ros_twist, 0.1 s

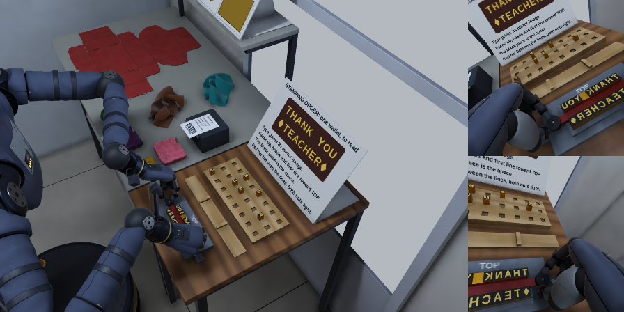R 480 -316 38, 12 21 -97, 90 -43 2, 8, tips 11 30 123, 17 61 125, 7 45 63, -10 43 56, -22 42 51. L 460 -141 39, 5 -23 -97, -100 -7 -3, 0, tips 6 -40 120, 17 -58 124, 6 -45 62, -10 -43 56, -22 -42 51. Camera 346 -934 1061, 26 63 -73, 92 -38 0

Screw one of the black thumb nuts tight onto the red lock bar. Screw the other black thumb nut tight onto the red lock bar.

right_twist: {linear: {x: 0.000, y: 0.000, z: 0.000}, angular: {x: 0.00, y: 0.00, z: 0.00}}
right_gripper: {position: 0.000}
right_thumb: {thumb_x: 0.009, thumb_y: 0.011, thumb_z: 0.000}
right_index: {index_x: 0.000, index_y: 0.000, index_z: 0.000}
right_middle: {middle_x: 0.000, middle_y: 0.000, middle_z: 0.000}
right_ring: {ring_x: 0.000, ring_y: 0.000, ring_z: 0.000}
right_little: {little_x: 0.000, little_y: 0.000, little_z: 0.000}
left_twist: {linear: {x: 0.000, y: 0.000, z: 0.000}, angular: {x: 0.00, y: 0.00, z: 0.00}}
left_gripper: {position: 0.000}
left_thumb: {thumb_x: 0.016, thumb_y: 0.000, thumb_z: 0.010}
left_index: {index_x: 0.000, index_y: 0.000, index_z: 0.000}
left_middle: {middle_x: 0.000, middle_y: 0.000, middle_z: 0.000}
left_ring: {ring_x: 0.000, ring_y: 0.000, ring_z: 0.000}
left_little: {little_x: 0.000, little_y: 0.000, little_z: 0.000}
